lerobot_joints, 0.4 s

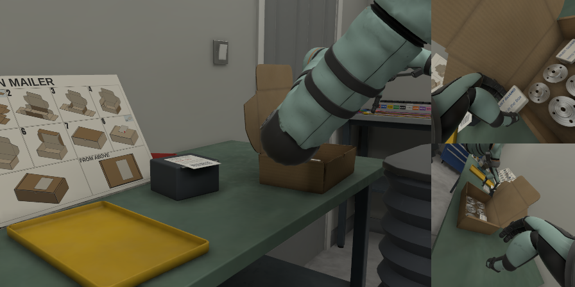R joints 15 61 6 90 132 -97 -29, 438 -398 167, 9 18 -98, 45 87 21, 44, tips 13 11 105, 18 68 105, 4 67 105. L joints 44 10 -48 105 54 -132 112, 443 -12 107, 0 1 -100, -100 -7 0, 34, tips 13 -14 104, 18 -61 105, 3 -61 105. Torso joints 320. Base. Camera -114 760 276, 70 -69 -18, -70 -71 0
{"right_j1.pos": 15.1, "right_j2.pos": 60.7, "right_j3.pos": 6.0, "right_j4.pos": 89.6, "right_j5.pos": 131.9, "right_j6.pos": -97.0, "right_j7.pos": -29.3, "right_grip.pos": 55, "right_thumb_x.pos": 12.7, "right_thumb_y.pos": 10.6, "right_thumb_z.pos": 104.8, "right_index_x.pos": 17.8, "right_index_y.pos": 67.5, "right_index_z.pos": 105.1, "right_middle_x.pos": 3.6, "right_middle_y.pos": 67.3, "right_middle_z.pos": 105.1, "left_j1.pos": 44.5, "left_j2.pos": 10.2, "left_j3.pos": -47.9, "left_j4.pos": 104.6, "left_j5.pos": 53.6, "left_j6.pos": -132.0, "left_j7.pos": 112.0, "left_grip.pos": 43, "left_thumb_x.pos": 13.0, "left_thumb_y.pos": -14.3, "left_thumb_z.pos": 104.4, "left_index_x.pos": 17.7, "left_index_y.pos": -61.2, "left_index_z.pos": 105.4, "left_middle_x.pos": 3.2, "left_middle_y.pos": -61.1, "left_middle_z.pos": 105.5, "t1.pos": 319.8, "forward.pos": 0.0, "left.pos": 0.0, "turn_left.pos": 0.0}

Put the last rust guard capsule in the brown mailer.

{"right_j1.pos": 15.0, "right_j2.pos": 60.8, "right_j3.pos": 6.0, "right_j4.pos": 89.9, "right_j5.pos": 131.9, "right_j6.pos": -96.9, "right_j7.pos": -29.2, "right_grip.pos": 54, "right_thumb_x.pos": 12.7, "right_thumb_y.pos": 10.7, "right_thumb_z.pos": 104.8, "right_index_x.pos": 18.5, "right_index_y.pos": 67.6, "right_index_z.pos": 104.9, "right_middle_x.pos": 3.6, "right_middle_y.pos": 67.0, "right_middle_z.pos": 105.0, "left_j1.pos": 52.0, "left_j2.pos": 6.3, "left_j3.pos": -57.4, "left_j4.pos": 87.7, "left_j5.pos": 47.4, "left_j6.pos": -114.5, "left_j7.pos": 111.8, "left_grip.pos": 24, "left_thumb_x.pos": 14.9, "left_thumb_y.pos": -37.4, "left_thumb_z.pos": 98.5, "left_index_x.pos": 16.9, "left_index_y.pos": -46.2, "left_index_z.pos": 101.8, "left_middle_x.pos": 3.7, "left_middle_y.pos": -52.3, "left_middle_z.pos": 103.3, "t1.pos": 319.6, "forward.pos": 0.0, "left.pos": 0.0, "turn_left.pos": 0.0}
